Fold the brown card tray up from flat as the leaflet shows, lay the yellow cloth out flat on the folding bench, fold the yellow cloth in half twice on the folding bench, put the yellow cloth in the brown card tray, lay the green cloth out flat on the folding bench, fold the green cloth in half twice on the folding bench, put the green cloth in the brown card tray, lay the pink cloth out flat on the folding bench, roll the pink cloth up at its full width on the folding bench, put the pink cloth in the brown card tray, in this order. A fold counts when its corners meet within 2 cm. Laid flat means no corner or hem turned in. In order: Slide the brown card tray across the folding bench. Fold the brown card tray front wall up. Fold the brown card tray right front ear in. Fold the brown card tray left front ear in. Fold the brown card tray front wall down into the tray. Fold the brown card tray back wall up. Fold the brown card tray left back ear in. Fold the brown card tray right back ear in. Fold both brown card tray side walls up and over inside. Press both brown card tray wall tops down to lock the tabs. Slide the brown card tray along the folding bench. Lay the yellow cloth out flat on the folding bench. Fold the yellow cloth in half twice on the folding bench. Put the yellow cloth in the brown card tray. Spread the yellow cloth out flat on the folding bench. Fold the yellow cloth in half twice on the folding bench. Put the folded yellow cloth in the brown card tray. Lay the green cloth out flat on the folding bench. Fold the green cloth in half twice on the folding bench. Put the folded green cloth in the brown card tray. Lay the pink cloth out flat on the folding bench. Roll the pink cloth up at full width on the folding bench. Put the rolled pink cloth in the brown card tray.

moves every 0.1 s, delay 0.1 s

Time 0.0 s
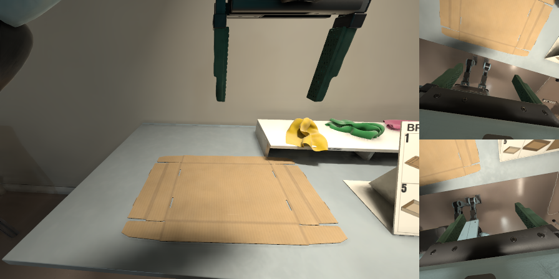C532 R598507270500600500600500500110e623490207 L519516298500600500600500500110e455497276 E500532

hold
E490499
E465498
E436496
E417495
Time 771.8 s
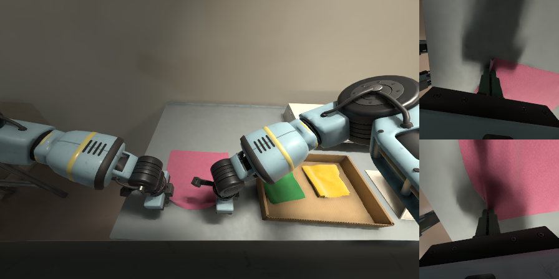C549 R511641295500600503502497600002e575544305 L460642299501600503502497600002e394547293 E500549

R500491496504500500500 L500490497504501500500
R501492495504501500500 L499491496503501500500
R500494493504501500500 L500492494503501500500
R500495492503501500500e494494500 L500494493504501500500e500495500
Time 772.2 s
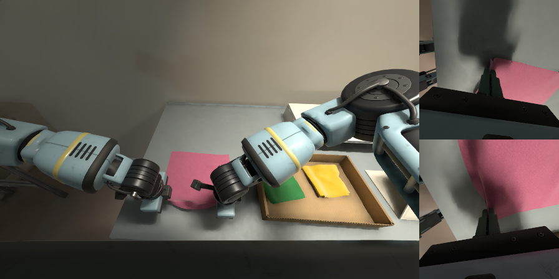C549 R511637293500600509504491600002e574541305 L460638297501600509503491600002e392545292 E500549

R500495492503502500500 L500495492504502501500
R500496492504502500500 L500495492504502501500
R500496492504501500500 L500495493504501500500
R500495492503501500500 L500496493503501500500
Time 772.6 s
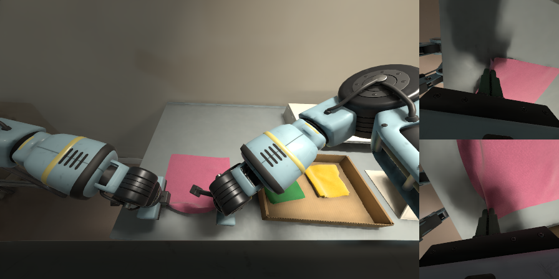C549 R511635289500599515506485599002e572540305 L460636294501599515506485599002e392544292 E500549

R500497495502501500500 L500498496502501500500
hold
L499500500
hold
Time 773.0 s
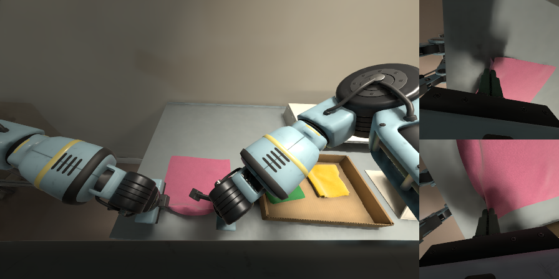C549 R511634288500598517507483598002e571539305 L460635292501598518506482598002e392544292 E500549

L500500500
hold
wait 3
R501500501
R501500502 L500500502 B499500500
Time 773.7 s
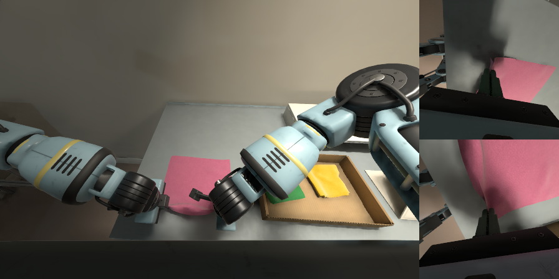C549 R511634288500599517507483598002e571539305 L460635292501598518506482598002e392544292 E500549

R501500502 L501500503 B497501500
R501500503 L501500503 B496501500
R501500504 L501500504 B496501500
R502500505 L502500505 B495502500
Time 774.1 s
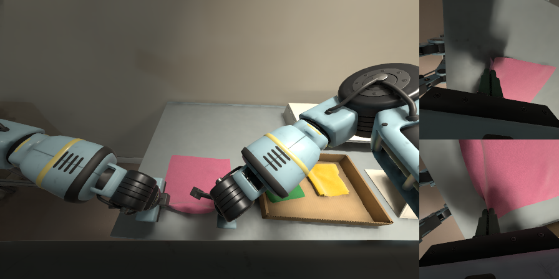C549 R512634289500599517507483598002e572539305 L460635293501598518506482598002e392544293 E500549

R502500507 L503500506 B494502500
R502500507 L502500507 B493502500
R503500507 L503500508 B492503500
R503500508 L503500508 B492503500
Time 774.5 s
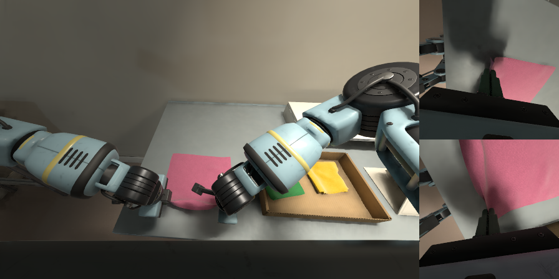C549 R513634292500599517507483598002e574539305 L461635296501598518506482598002e393544293 E500549

R503500509 L503500509 B491503500
R503500511 L503500510 B490503500
R503500511 L504500510 B489504500
R504499511 L504500511 B489504500
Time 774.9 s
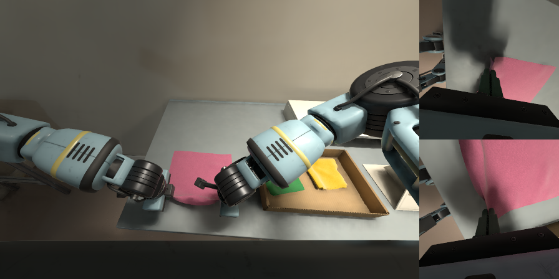C549 R514634296500599517507483598002e576538305 L462635300501598518506482598002e394544294 E500549

R504500512 L504500512e506496503 B488504500
R504500513 L504500513 B487504500
R504500513 L504500513 B487505500
R505500513 L504500513 B487505500
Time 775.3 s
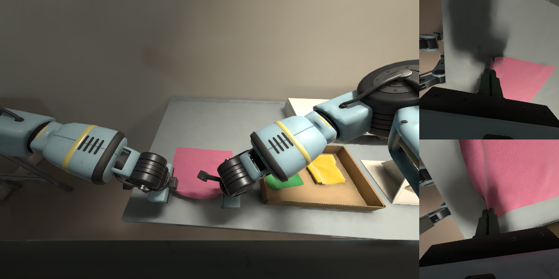C549 R516635302500599517507483598002e579537304 L464635306501598518507482598002e397543296 E500549

R505500514 L505500514 B486505500
R505500515e503496499 L505500515 B485505500
R505500515 L505500514 B485505500
R505500514 L505499514 B485505500
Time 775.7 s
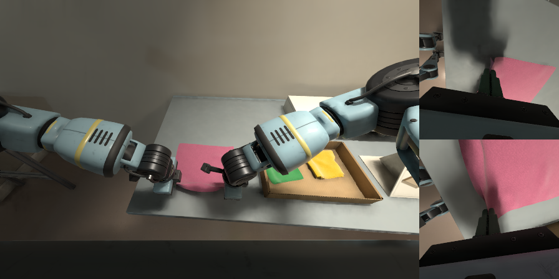C549 R518634308500599517507483598002e581536304 L466635312501598517506483598002e399543297 E500549

R505500516 L506500516 B485505500
R505500516 L506500516e509498504 B484505500
R506500516 L505500516e509497504 B484506500
R506499516 L505499516 B484506500
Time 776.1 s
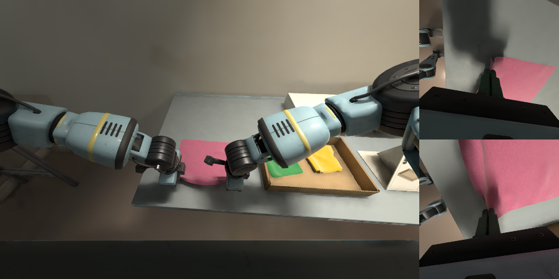C549 R520634315500599517507483598002e583536303 L469635319501598517506483598002e403542298 E500549

R505500516 L505500516 B484505500
R505500516 L505500516 B484505500
R506500516 L506500516 B484506500
R505499515 L505500516 B484506499
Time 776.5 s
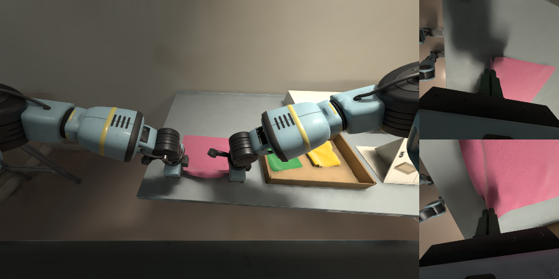C549 R523634322500599517507483598002e585536303 L471635326501598517506483598002e406542300 E500549

R504500515e500498500 L504500515 B484505500
R505501515 L505500515 B485505500
R506500516 L506500516 B485505500
R505500516 L505500515 B485505500
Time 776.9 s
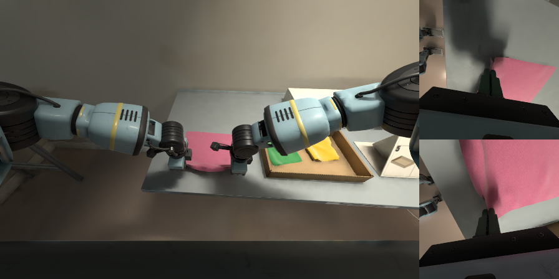C549 R525634329500599517507483598002e586536303 L474635333501598518507482598002e409543301 E500549

R504500514 L505500514 B486505500
R504499513 L505500514 B486505500
R505500514 L504500514 B486505500
R505501513 L504500513 B487504500
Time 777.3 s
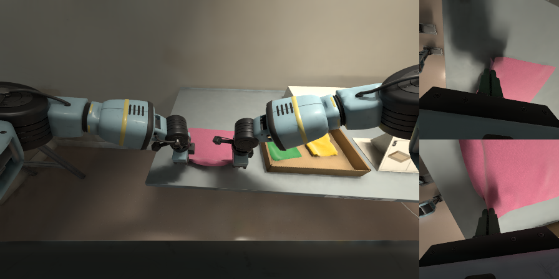C549 R527634335500599517507483598002e587537302 L476635340501598517506483598002e413545302 E500549

R504500512 L504499512 B488504500
R505500512 L505500512 B488504500
R504500511 L504500511e510500502 B489504500
R503500510 L503500510 B490504500
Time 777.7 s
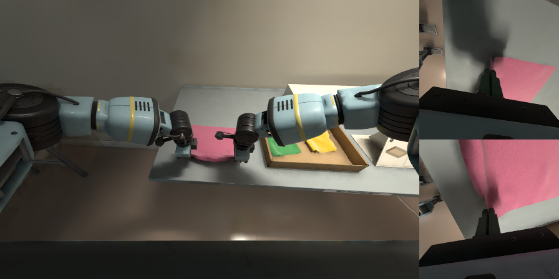C549 R529634340500599517507483598002e587538302 L478635345501598517507483598002e416546303 E500549

R503500511 L503500510 B490503500
R503502509 L503502509 B491503500
R503499508 L503499509 B492503500
R503499508 L503499508 B492503500
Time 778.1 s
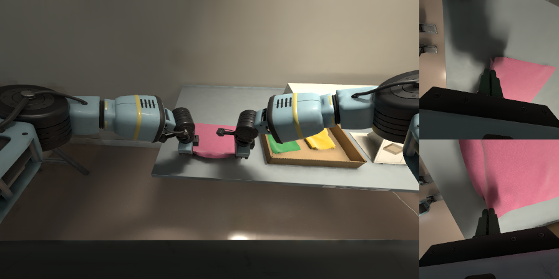C549 R530635345500599517507483598002e587540303 L479635350501598518507482598002e419547304 E500549

R502500507 L502500506 B493502500
R502500505 L502500505 B494502500
R502500505 L502500505 B495502500
R501500504 L501501504 B496501500
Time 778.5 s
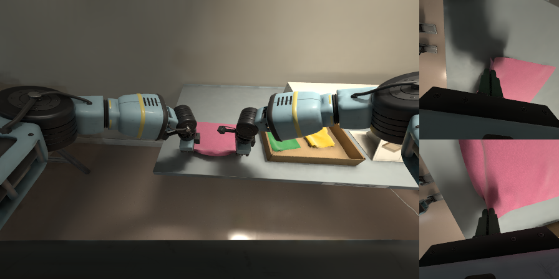C549 R531634348500599517507483598002e587541302 L480635352501598518506482598002e421548304 E500549

R501500503 L500501503 B497501500
R501500502e498497501 L501500502
L501500502
R500500501 L500500501
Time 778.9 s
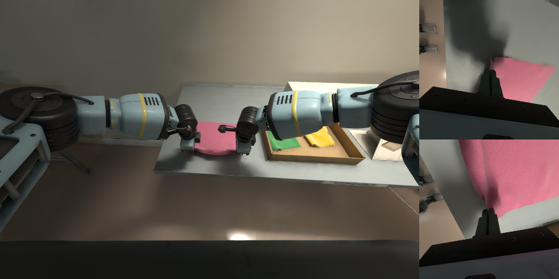C549 R532634349500598517507483598002e586540302 L480635353501598518506482598002e422548304 E500549

hold
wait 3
L500500500
R500499500 L500499500
R500498500e502500501 L500498500e498501501
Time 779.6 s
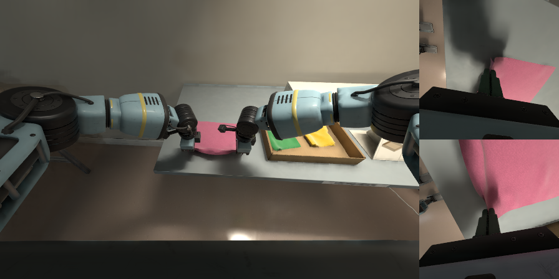C549 R532634349500599517507483598002e586540302 L480635353501598518506482598002e422548304 E500549

Re504502502 Le496502503
Re505505502 Le495504504
R500498501e506505502 L500498501e494505504
Re506505502 Le493506504
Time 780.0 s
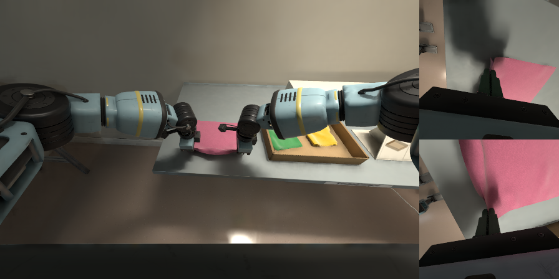C549 R532631346500599517507483598002e588537300 L480631351501598517507482598002e421546303 E500549

Re507508502 Le493509504
Re507508501 Le493508504
Re507509501 Le494509503
Re506510501 Le494510503
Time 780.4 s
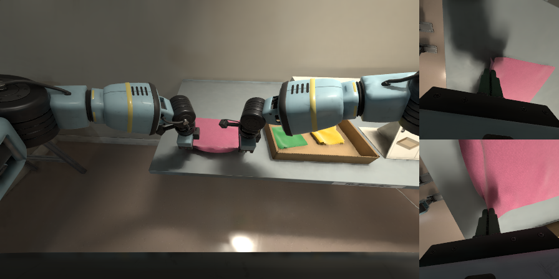C549 R532620342500599517507483598002e591531296 L480620346501598518507482598002e417540300 E500549

Re506510500 Le495510502
Re505510500 L500500500e496510502
Re504509500 Le496509502
R500501499e504510499 Le496511501
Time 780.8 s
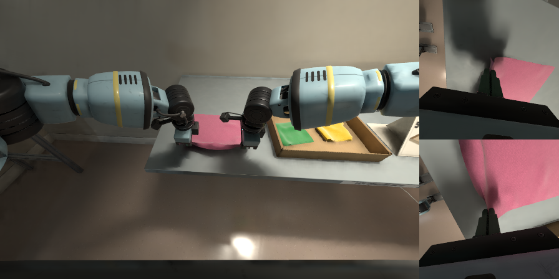C549 R532611339500598517507483598002e593526293 L480612343501598518506482598002e415535297 E500549

R500500500e504509499 L500500500e497509501
Re503508499 Le498508501
hold
R500501500e501505500 L500501500e499505500
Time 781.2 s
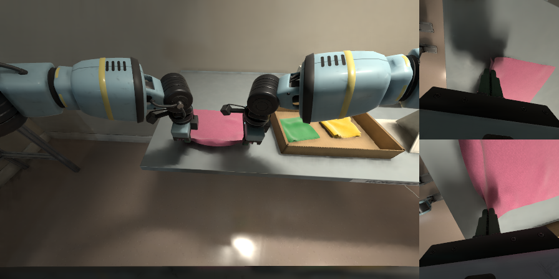C549 R532602336500598517507483598002e595521290 L480603340501598518506482598002e414530295 E500549

Re501505500 Le499504500
R500503500
L500500500
hold
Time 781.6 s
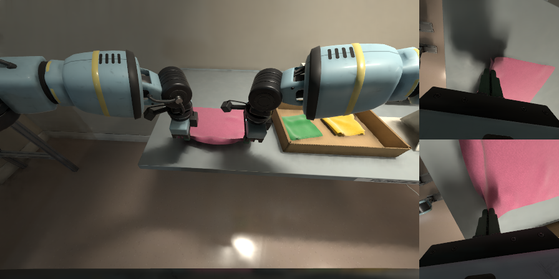C549 R532599335500599517507483598002e595520289 L480600339501598518506482598002e413528294 E500549

hold
hold
R500501495 L500501494
R500501490501500500500 L500501488
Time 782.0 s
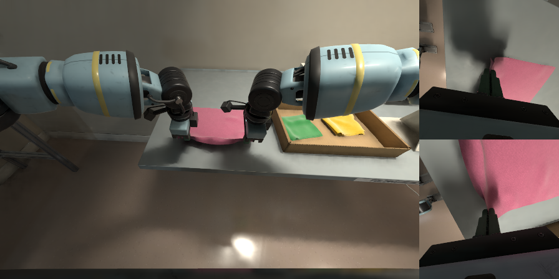C549 R532600335500599517507483598002e595520289 L480600339501598518506482598002e413529294 E500549

R500501488 L500500487501500500500
R501501489 L500500487
R501502489500500499500 L500500487
R500502489 L500500487
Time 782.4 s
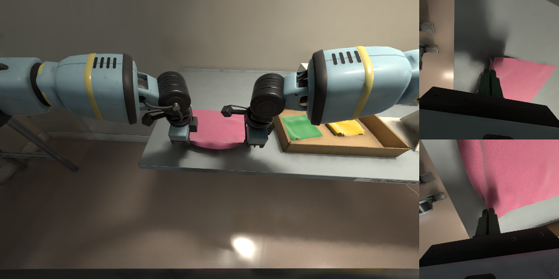C549 R532600331500598518507482598002e597519288 L480601334501598519507481598002e411528294 E500549

R500501488501500500500 L500500486501500500500
R500501487501500500500 L500500486
R500501488 L500501487
R501501489e501495498 L499501487
